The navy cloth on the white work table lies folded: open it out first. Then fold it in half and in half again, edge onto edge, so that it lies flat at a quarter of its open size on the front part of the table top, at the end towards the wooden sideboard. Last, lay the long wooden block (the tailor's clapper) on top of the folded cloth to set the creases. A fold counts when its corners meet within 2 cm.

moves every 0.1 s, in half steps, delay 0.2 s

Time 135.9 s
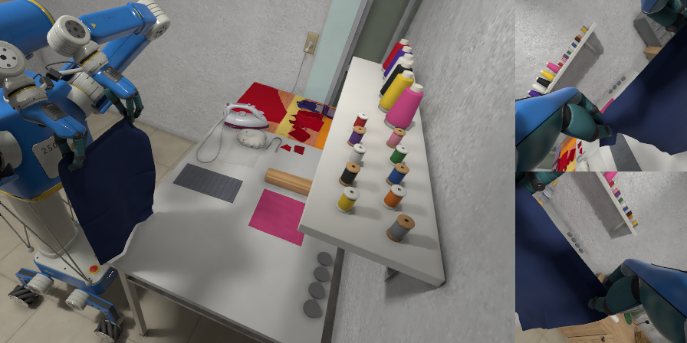C543 R417623372503597477595490472000t518536625i520550625m504546626e356600318 L433622422514598512405510528000t515462626i521449626m504453625e427583503

R569570487499504504500 L565570480504496499500
R567568487499504506500 L563570480e530528474
R566564486 L562570482e530528474
R563562486497504505500 L562570482506496497500e531532472
R560562485499504506500 L562574482e531534468
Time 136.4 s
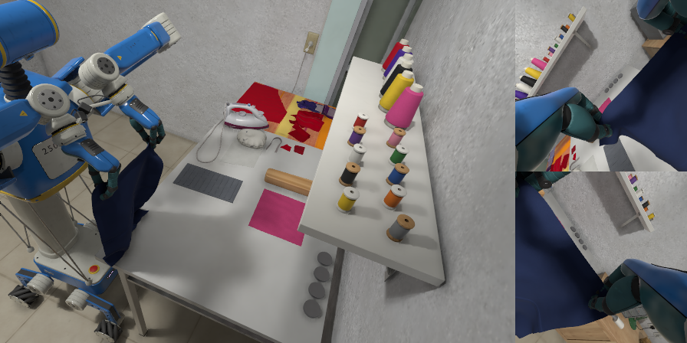C543 R434642368500597476596493473000t518536625i520549625m504546626e364606316 L448640417512599512405508529000t515462626i521449626m504453625e436592501

R564564484499504506500 L566576482506496497500e529536468
R566562486 L568574481
R566562486501504506500 L568572483
R564560484 L568570483505496495500
R562562482501504506500e541528511 L566572482507496495500
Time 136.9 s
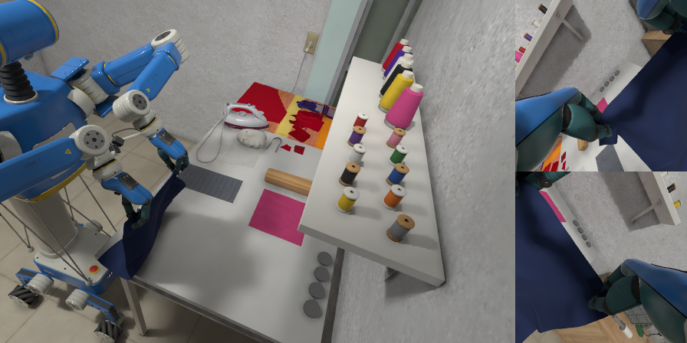C543 R449659363498597475596496473000t518536625i520549625m504547626e375615316 L464658412509599512405506529000t515462626i521449626m504453625e444602497

R560564483 L565576480507496495500
R565564486503502506500 L565574480
R569566487503502506500 L568572481507496495500e517542452
R570566485 L567572479e514542446
R568566485501504506500 L565572478507496495500e512546445
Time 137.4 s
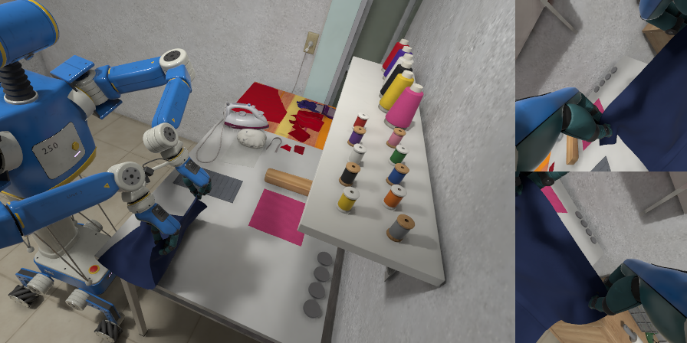C543 R468680357494597476596500473000t517536625i520549625m504547626e385624319 L484678406508599512405504530000t515462626i521449626m504453625e451615491

R568566485501504506500 L563572478
R568566485501504506500 L563572478
R566566486 L565574480505496495500
R564566484499506506500 L568574481
R564560482499506506500e553542555 L568570483507496493500
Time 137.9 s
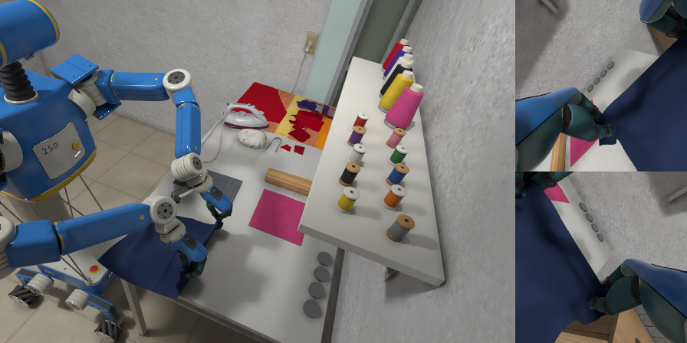C543 R486700352491597478596503474000t517536625i520549625m504546626e397636324 L502698400506599513405502530000t515462626i521449626m504453625e454628480

R562554482501504506500e550540558 L562564482e495538452
R557548487e546542561 L552558486507496495500e484558428
R549544489501504506500 L544550486507498497500
R540536495501504508500 L536546487
R529528494 L529538491507496497500
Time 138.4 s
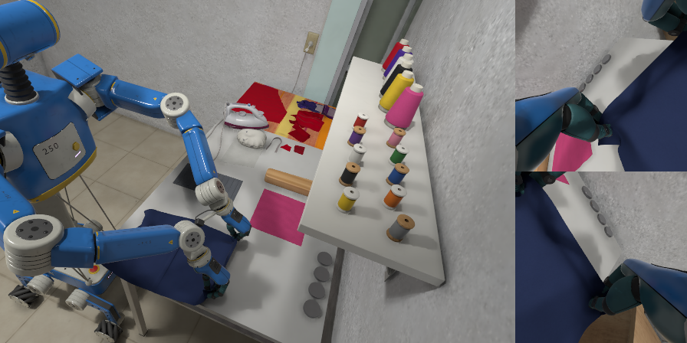C543 R503718346487597479596507473000t517536625i520549625m504545625e408648336 L519716395505599513404501529000t515462626i521449626m504453625e453643467

R518512501499504504500 L515522495
L502508500507496495500
hold
hold
R499494504
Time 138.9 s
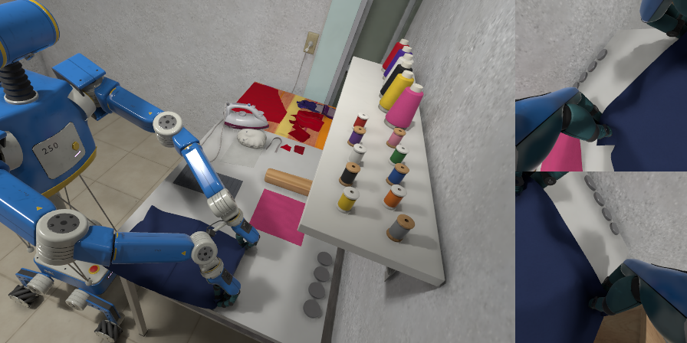C543 R510725345485597480596509473000t517536625i520549625m504545624e413654345 L526723393502599513405498530000t515462626i521449626m504453625e449654457

hold
hold
R499492504506506501500t500519493i500490496m500499498 Lt501482493i499511495m500504497
R496490503510508500500t499506497i501503500m500509501 L496504501505494493500t501493496i500500499m500494499
R498488502512506500500t498491499i501517501m500524503 L496506501t500508499i501487500m500487499
R498488500513506502500t498485499i500521500m500525501 L498506502505494493500t500513499i501481500m500481501
